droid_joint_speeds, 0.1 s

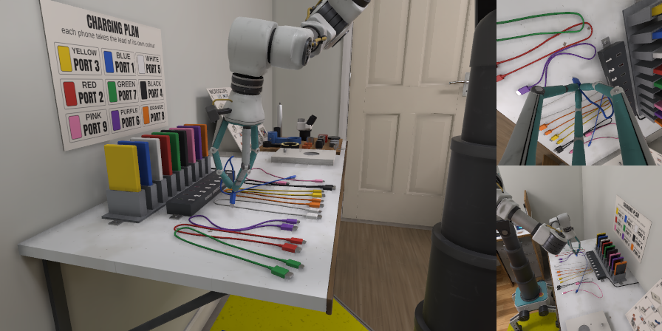R joints 50 31 -97 112 35 -88 145, 449 -65 73, 20 -14 -97, 54 -81 23, 3, tips 0 -8 199, 7 4 200, -7 2 200. Torso joints 521. Base. Camera 214 562 286, 30 -92 -25, -95 -30 -2

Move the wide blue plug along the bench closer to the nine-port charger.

[-0.08, -0.18, 0.22, -0.21, 0.09, -0.26, 0.51, 0.99, 0.000, 0.000, 0.000, 0.000, 0.000, 0.000, 0.000, 0.000, 0.000, 0.000, 0.000, 0.000, 0.00]
